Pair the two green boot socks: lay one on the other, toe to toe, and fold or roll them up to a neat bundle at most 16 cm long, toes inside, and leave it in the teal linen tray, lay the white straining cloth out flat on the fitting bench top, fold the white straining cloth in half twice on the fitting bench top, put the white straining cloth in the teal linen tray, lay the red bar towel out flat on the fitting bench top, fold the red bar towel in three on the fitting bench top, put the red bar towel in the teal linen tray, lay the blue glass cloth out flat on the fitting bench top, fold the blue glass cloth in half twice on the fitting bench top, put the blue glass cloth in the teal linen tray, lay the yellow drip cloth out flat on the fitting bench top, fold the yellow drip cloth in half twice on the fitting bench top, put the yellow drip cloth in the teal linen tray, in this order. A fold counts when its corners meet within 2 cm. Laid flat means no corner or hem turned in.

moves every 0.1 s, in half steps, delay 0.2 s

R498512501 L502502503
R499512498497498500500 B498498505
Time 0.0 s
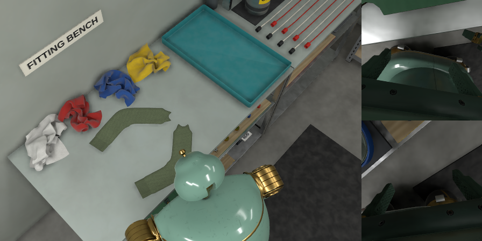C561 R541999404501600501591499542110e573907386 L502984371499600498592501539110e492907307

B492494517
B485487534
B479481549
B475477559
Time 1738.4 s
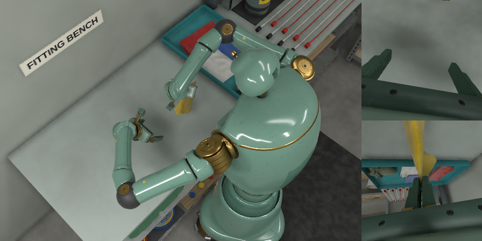C561 R515841480522575562405501532004e555768487 L475872444543578545571502430108e469812343

R498490494500474500500 L504502502
R496492495501474502500 L502502503
R496492495501472502500e505560544 L504502505
R497492492498472501500 L504502505
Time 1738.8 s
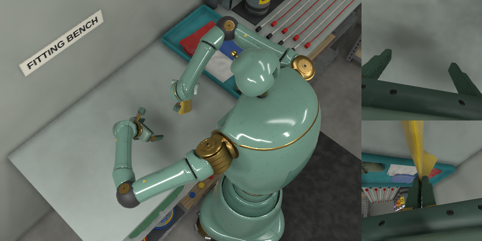C561 R514839481509575566401501513004e557768491 L475872445543578545571502430108e469812344

R497494492498474501500 L505502504
R498494494501474502500 L505502504
R498492494501472502500 L506502505
R498492494498472501500 L505502506
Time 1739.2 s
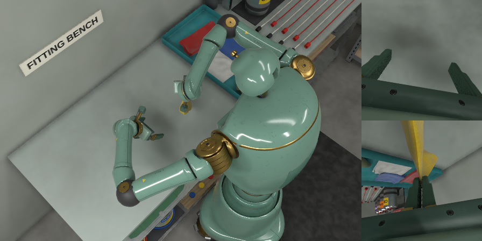C561 R513838481496575566400501493004e559770496 L476872447543578545571502430108e469813346

R500494493498474501500 L504502505
R501494492500474503500 L504502505
R501494492500472503500 L505502506
R501494492498472501500 L506502505
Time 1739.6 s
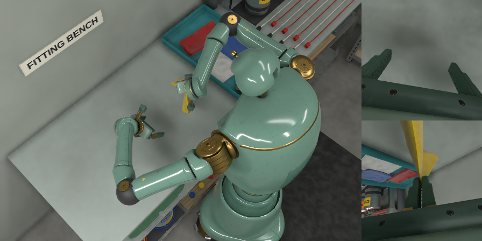C561 R513837482483574565403501474004e562773501 L476872449543578545571502430108e469813347

R502494493500474500500 L506500505
R502494493500478503500 L508500507
R504496492500482503500 L506500505
R504496489498488501500 L505500504e490514553
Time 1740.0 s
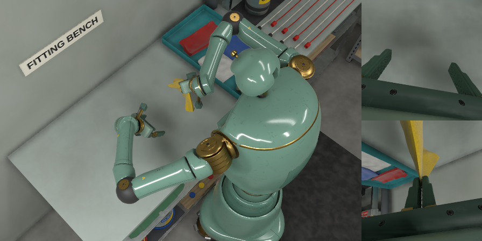C561 R513836483471574561410501456004e565777507 L477872450543578545571502430108e468814349

R503494488498494501500
hold
R500496487
L505502496
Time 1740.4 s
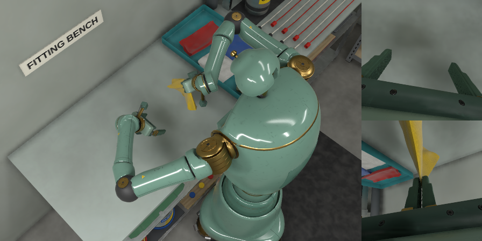C561 R513836484465574558415501448004e567780511 L477871452543578545571502430108e468814350

hold
hold
hold
hold
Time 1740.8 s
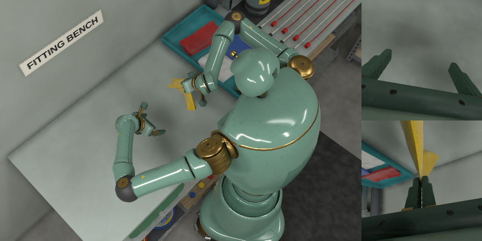C561 R513836484465574558415501448004e567780510 L477871452543578545571502430108e468814350

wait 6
L505494494505500496500
L508486491511500492500
L515478486515500486500
L517474482520498483500
L517472482521500482500
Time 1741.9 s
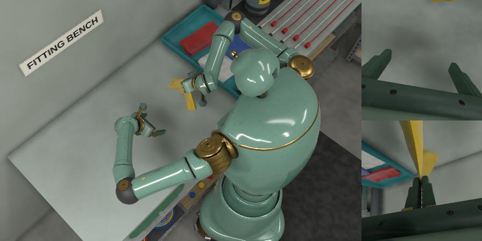C561 R513836484465574558415501448004e567780510 L478869451546574549571502430108e468814348

L515472484521500482500
L512476486518500484500
L509482488513498488500
L507490492
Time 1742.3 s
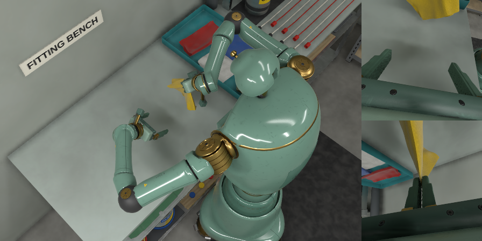C561 R513836484465574558415501448004e567780511 L481863448555559559572503430108e471814341

hold
hold
L502504496
hold
R497496480497498502500 L497502490498500501500
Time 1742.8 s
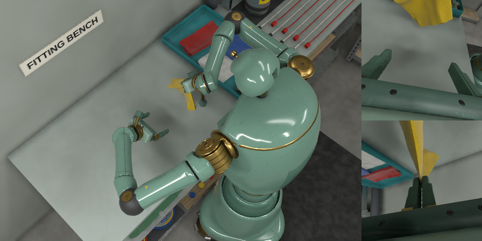C561 R513836484465574558415501448004e567780510 L482861447557554562572503431108e472814338

R488496471496496505500e501576512 L490500483496500505500
R480498463496494505500 L481498474492500509500
R475498456495492506500 L475496466490500510500
R470500450493490508500 L471496462488500511500
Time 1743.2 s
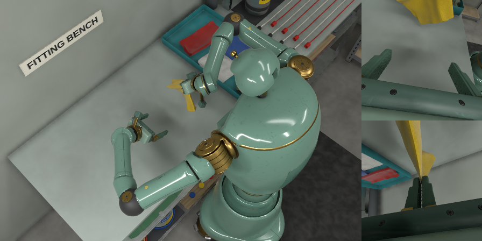C561 R511836482463574557416499446004e566781510 L480860445556557560572503430108e472813337

R469504448493492510500 L470496460487500512500
R467506450493492510500 L468496464485500514500
R468506451493492510500 L466498465485500514500
R471508452490492510500 L467500470486500515500
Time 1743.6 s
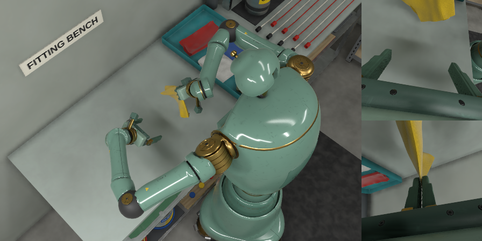C561 R504838474457574552420495440004e562787506 L473859438551567554571502430108e472808334

R471510449488494511500 L467500470485500516500
R470514450488496514500e499588486 L466500468483500518500
R468516451488498514500 L466502468483500518500
R474520459487498512500 L474504472485500516500
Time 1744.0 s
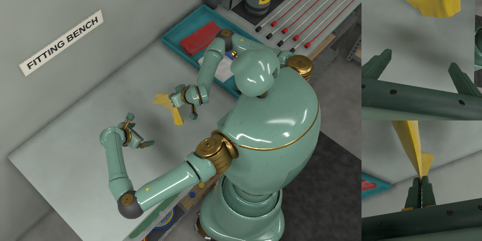C561 R496840465449573545425488435004e559796501 L466859431543578546571502430108e473805333

R483524470490498513500e516570501 L482504479485500516500e473512558
R503530488490498513500 L496506491487500512500
R522538503490500510500 L507508502492500509500
R534538515492500506500 L516510511493500508500
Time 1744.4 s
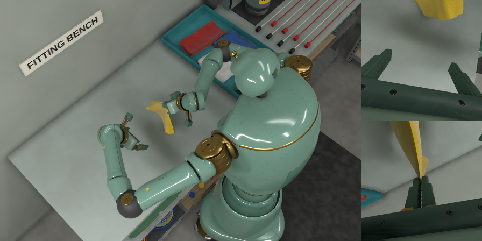C561 R489845459442571538428477434004e558807497 L460859427533587536571503429108e472802332

R537536520494500505500 L519508516495500506500
R537534522495500504500e550536543 L522506516496500505500
R535534524497502502500 L524508519496500505500
R536534525 L522508523496498505500
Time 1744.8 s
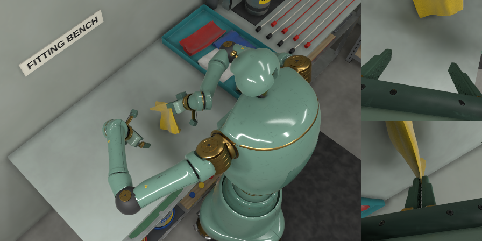C561 R495853464437570534430468436004e565816503 L463861430529590532570502429108e471803335

R535534526497502500500 L521506524495498504500
R535532526 L522506523495500504500
R536532525498504497500 L526506521495500506500
R538536524498504494500 L526506521495500506500
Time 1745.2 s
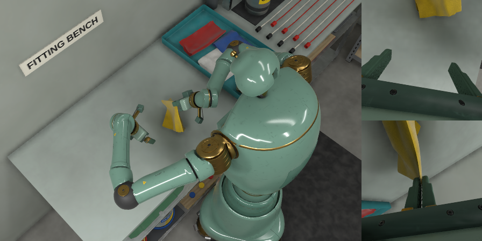C561 R500860470436570533430466437004e573822510 L467862435526592529571502429108e469804340

R538538521498504494500 L526506521496500505500
R534538522496504495500 L524506519496500505500
R531536522495506494500 L524502519496500505500
R532536523497506492500 L524500519494500505500
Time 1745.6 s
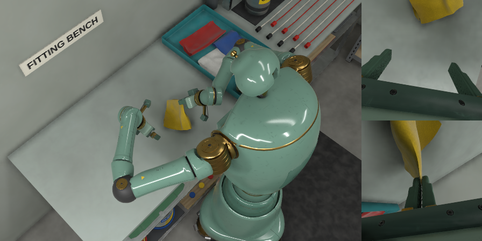C561 R507867477439572533428466439004e582825515 L472863440523594525571502429108e467806347

R535536524496506491500 L524500519494500505500
R532538523496506491500 L524500519495500506500
R531538522496506491500 L523500518496500505500
R531536522496508491500 L522500516496500505500
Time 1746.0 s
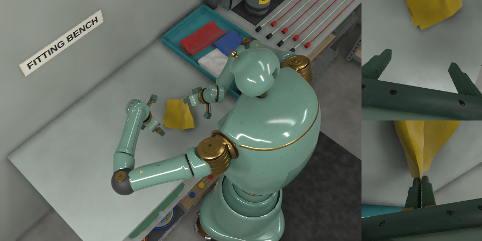C561 R513874483444576532424468443004e589827519 L477863445519596521571502429108e465807354

R531536524496508491500 L523500518496500505500
R532536526493508490500 L523500518494500505500
R534538525492508489500 L523500518495500504500
R531536522493508488500 L520500517496500505500
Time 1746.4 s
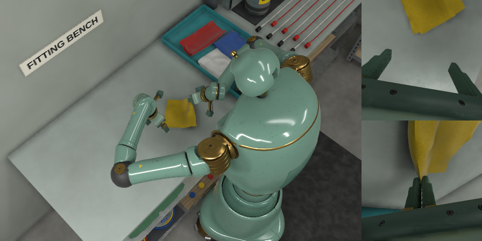C561 R519882489450580532419470449004e596828522 L482863449516597518571502429108e464807360

R528532517494508489500 L518502514
R522524513496506491500 L514502509497500502500
R519516508498504494500 L510500507
R511508502
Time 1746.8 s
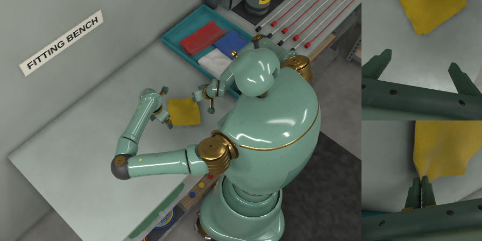C561 R524889494458585530415473455004e602828524 L485863452513598516571502429108e463807367

R508504497499500498500
hold
hold
hold
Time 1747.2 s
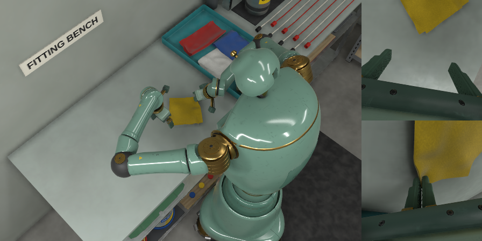C561 R526890496459586530414474457004e604828524 L486863453513598515571501429108e463806369

hold
R505504494
hold
R505504494
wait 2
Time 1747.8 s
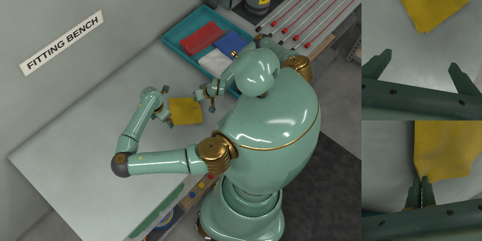C561 R526890496459586529414474457004e604828524 L486863453513598515571501429108e463806369

L508504501500496503492
L512510503498490504475
L516518505495482504500
L519524506494478505480
L523526508494474505500
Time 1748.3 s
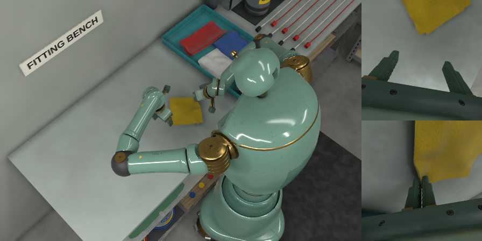C561 R526890496459586530414474457004e604828524 L487865454511598515574502433083e463807371

L525528506492470506479
L525532506492470506500
L523532508492470506484
L523534508492470506500
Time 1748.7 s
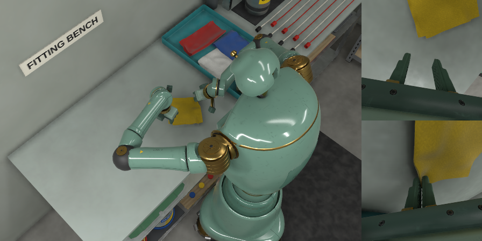C561 R526890496459586530414474457004e604828524 L491870456505599511586501450042e464808377

L523534508494470505490
L525530506492470503500
L526526508491468502492
L524528509491468502500
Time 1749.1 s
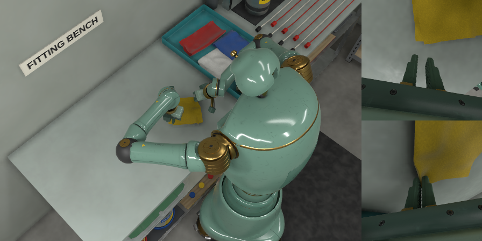C561 R526890496459586530414474457004e604828524 L495878458500600506595502470016e465810385

L522530509494470502494
L515532504494476502500
L508532501496482501500
L506530498497490500500
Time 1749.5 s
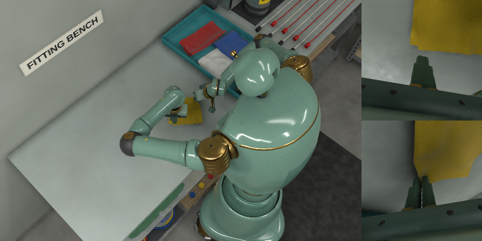C561 R526890496459586530414474457004e604828524 L499884460498600500600502493000e468812392

L505524496
L505514496
hold
hold
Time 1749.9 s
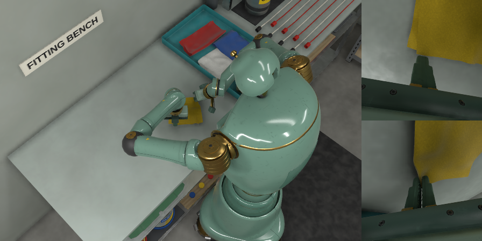C561 R526890496459586529414474457004e604828524 L500890460499600497600501499000e470816394

L503500498
L503508498
L503514498
L505516496
L503514498
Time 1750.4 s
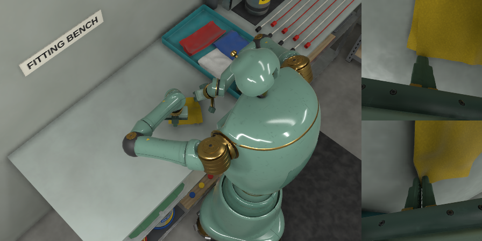C561 R526890496459586529414474457004e604828524 L500891460499600498600501499000e470817394

L503512498500500503500
L503508498
L503506498
hold
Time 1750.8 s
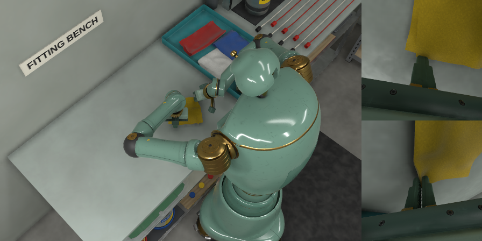C561 R526890496459586530414474457004e604828524 L500893460498600498600502499000e470818394

L503502498
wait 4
L500502497
L498502497
L495502496
L493502498
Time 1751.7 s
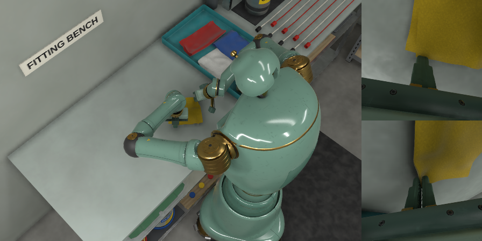C561 R526890496459586529414474457004e604828524 L500893460498600498600502499000e470818394

L493502498
L496502498
L496502498
L495502496
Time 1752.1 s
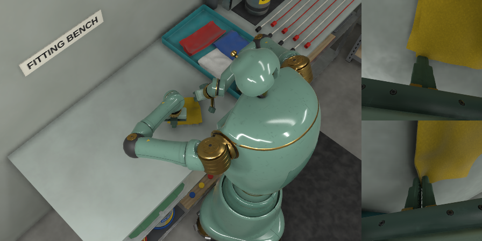C561 R526890496459586529414474457004e604828524 L498893460498600498600502499000e470818393

L495502496
L495502496
L496502498
L496502498
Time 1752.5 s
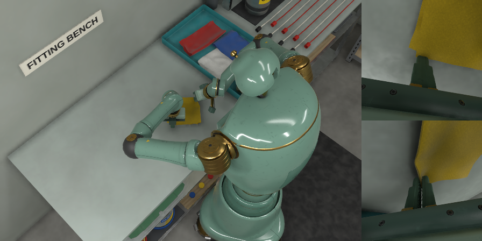C561 R526890496459586529414474457004e604828524 L497893460498600498600502499000e470818393

hold
hold
L502500496500500500514
L502490496500500500506
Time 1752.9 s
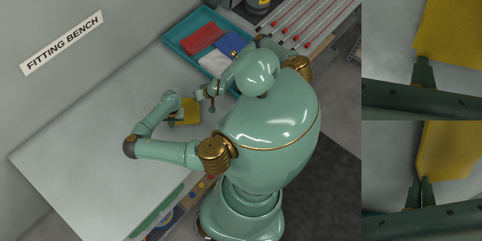C561 R526890496459586529414474457004e604828524 L495893460498600498600502499000e470818392

L504478495
L504466495503504500512
L504458492507510500535
L502456489513518498500
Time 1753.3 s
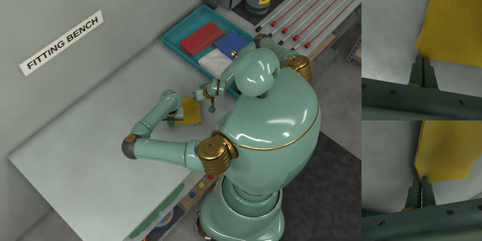C561 R526890496459586529414474457004e604828524 L495891459498600498600502499002e469817392

L502458483517526500523
L499462478519528498500
L494462479519530498522
L493464480518530497500
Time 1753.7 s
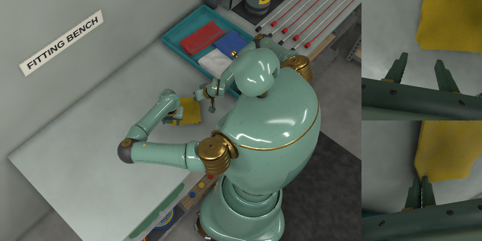C561 R526890496459586529414474457004e604828524 L495882457500600508599501487060e466813384

L491466482515530496517
L491468484514528495500
L490468487511526494509
L492476489509520496500
